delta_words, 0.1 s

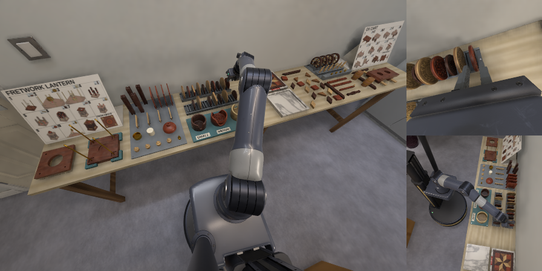R 188 582 834, -17 85 50, 95 0 32, 24. Base. Head -12 57. Camera 1486, 0 84 54, 100 0 0

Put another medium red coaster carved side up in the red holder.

R down 3 away 3 tipaway 0 B500500500
